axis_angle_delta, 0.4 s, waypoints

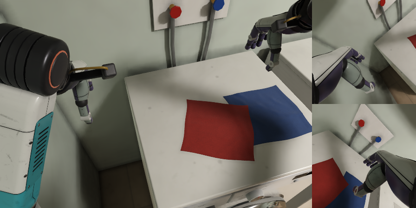R 599 -176 246, 0 0 -100, 100 -1 0, 80, tips 15 0 122, 21 95 122, 4 95 123, -12 95 120, -28 95 102. L 553 276 262, 0 0 -100, -100 4 0, 80, tips 15 0 122, 21 -95 122, 4 -95 123, -12 -95 120, -28 -95 102. Camera 209 194 608, 64 -13 -76, -26 -97 -5

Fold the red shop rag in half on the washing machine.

right position: -2.1 0.2 -4.5; rotation: -0.01 0.01 -1.00 3.4; gripper: 5.0; thumb: 0.0 1.3 0.0; index: 0.0 -1.7 0.1; middle: 0.0 -1.8 0.0; ring: 0.0 -1.8 0.0; little: 0.1 -1.4 0.5
left position: 1.3 -6.7 -4.1; rotation: -0.04 -0.05 -1.00 6.7; gripper: 5.0; thumb: 0.0 -1.3 0.0; index: 0.0 1.7 0.1; middle: 0.0 1.8 0.0; ring: 0.0 1.8 0.0; little: 0.1 1.4 0.5
